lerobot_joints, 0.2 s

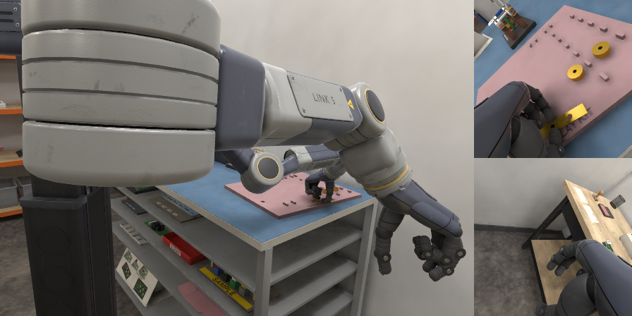R joints 65 97 -94 113 64 -60 58, 492 -241 175, 1 0 -100, 100 0 1, 49, tips 15 14 125, 24 79 126, 6 78 125, -10 40 66, -21 40 60. L joints -10 51 46 54 -72 -94 90, 523 409 9, 0 1 -100, 48 -88 -1, 3, tips 18 -33 106, 19 -59 108, 6 -43 69, -10 -41 61, -22 -40 56. Torso joints 620. Base. Camera 251 -658 428, -2 97 -25, 100 3 4
{"right_j1.pos": 64.8, "right_j2.pos": 97.3, "right_j3.pos": -94.4, "right_j4.pos": 112.9, "right_j5.pos": 63.7, "right_j6.pos": -60.0, "right_j7.pos": 57.8, "right_grip.pos": 51, "right_thumb_x.pos": 15.0, "right_thumb_y.pos": 14.4, "right_thumb_z.pos": 124.5, "right_index_x.pos": 23.9, "right_index_y.pos": 78.7, "right_index_z.pos": 125.6, "right_middle_x.pos": 5.9, "right_middle_y.pos": 78.4, "right_middle_z.pos": 125.4, "right_ring_x.pos": -10.2, "right_ring_y.pos": 39.8, "right_ring_z.pos": 66.5, "right_little_x.pos": -21.2, "right_little_y.pos": 39.6, "right_little_z.pos": 59.7, "left_j1.pos": -9.5, "left_j2.pos": 51.1, "left_j3.pos": 46.5, "left_j4.pos": 53.8, "left_j5.pos": -71.8, "left_j6.pos": -93.9, "left_j7.pos": 89.8, "left_grip.pos": 3, "left_thumb_x.pos": 17.8, "left_thumb_y.pos": -33.1, "left_thumb_z.pos": 106.0, "left_index_x.pos": 18.8, "left_index_y.pos": -59.3, "left_index_z.pos": 107.5, "left_middle_x.pos": 6.1, "left_middle_y.pos": -43.4, "left_middle_z.pos": 69.3, "left_ring_x.pos": -10.1, "left_ring_y.pos": -41.0, "left_ring_z.pos": 61.3, "left_little_x.pos": -21.8, "left_little_y.pos": -40.2, "left_little_z.pos": 55.8, "t1.pos": 619.7, "forward.pos": 0.0, "left.pos": 0.0, "turn_left.pos": 0.0}

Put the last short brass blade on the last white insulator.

{"right_j1.pos": 64.8, "right_j2.pos": 97.3, "right_j3.pos": -94.3, "right_j4.pos": 112.9, "right_j5.pos": 63.8, "right_j6.pos": -60.0, "right_j7.pos": 57.8, "right_grip.pos": 51, "right_thumb_x.pos": 15.1, "right_thumb_y.pos": 14.2, "right_thumb_z.pos": 124.5, "right_index_x.pos": 23.9, "right_index_y.pos": 78.7, "right_index_z.pos": 125.5, "right_middle_x.pos": 5.8, "right_middle_y.pos": 77.5, "right_middle_z.pos": 125.4, "right_ring_x.pos": -10.3, "right_ring_y.pos": 39.9, "right_ring_z.pos": 66.4, "right_little_x.pos": -21.7, "right_little_y.pos": 39.6, "right_little_z.pos": 59.1, "left_j1.pos": -9.7, "left_j2.pos": 51.6, "left_j3.pos": 46.1, "left_j4.pos": 55.1, "left_j5.pos": -71.9, "left_j6.pos": -95.0, "left_j7.pos": 88.4, "left_grip.pos": 0, "left_thumb_x.pos": 18.3, "left_thumb_y.pos": -36.2, "left_thumb_z.pos": 105.1, "left_index_x.pos": 19.2, "left_index_y.pos": -55.6, "left_index_z.pos": 106.3, "left_middle_x.pos": 6.1, "left_middle_y.pos": -43.4, "left_middle_z.pos": 69.7, "left_ring_x.pos": -10.2, "left_ring_y.pos": -40.6, "left_ring_z.pos": 61.5, "left_little_x.pos": -21.5, "left_little_y.pos": -40.2, "left_little_z.pos": 55.9, "t1.pos": 619.5, "forward.pos": 0.0, "left.pos": -0.1, "turn_left.pos": 0.0}
